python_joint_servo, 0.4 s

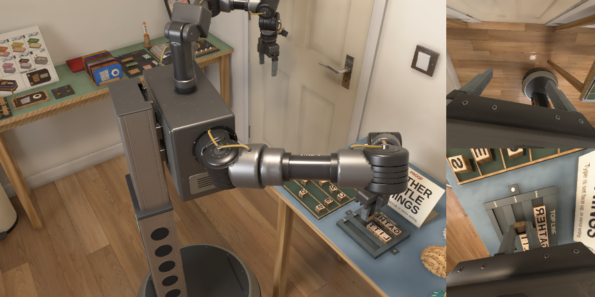R joints 104 39 -122 100 -65 7 -132, 526 -327 57, 0 0 -100, 98 19 0, 23. L joints 124 48 -121 93 -84 22 130, 524 426 225, 0 0 -100, 0 -100 0, 110. Torso joints 679. Base. Camera -189 -1001 1070, 25 73 -63, 93 -36 -4
right.servo_j([1.810, 0.688, -2.136, 1.743, -1.138, 0.115, -2.305])
right.gripper.move(0.023)
left.servo_j([2.162, 0.841, -2.120, 1.630, -1.463, 0.375, 2.273])
left.gripper.move(0.110)
torso.move(0.679)
base.move(0.000, 0.000, 0.000)

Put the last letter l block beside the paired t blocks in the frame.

right.servo_j([1.805, 0.686, -2.137, 1.739, -1.135, 0.110, -2.304])
right.gripper.move(0.000)
